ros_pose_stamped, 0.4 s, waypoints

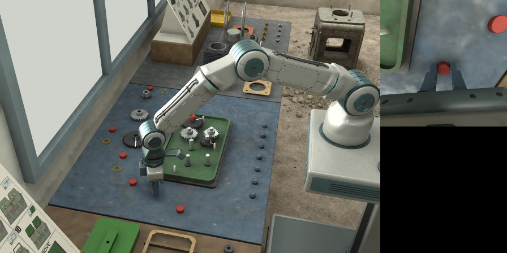R 633 280 7, 0 0 -100, -40 92 0, 24. Base. Camera 282 1265 1039, 19 -78 -60, -97 -24 1
pose: {position: {x: 0.6334, y: 0.2795, z: 0.0068}, orientation: {x: 0.202, y: -0.979, z: 0.000, w: 0.000}}
gripper: {position: 0.0238}
base: {forward: 0.0000, left: 0.0000, turn_left: 0.000}

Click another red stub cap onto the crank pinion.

pose: {position: {x: 0.6192, y: 0.2457, z: 0.0522}, orientation: {x: 0.202, y: -0.979, z: 0.000, w: 0.000}}
gripper: {position: 0.0007}
base: {forward: 0.0001, left: 0.0000, turn_left: 0.000}
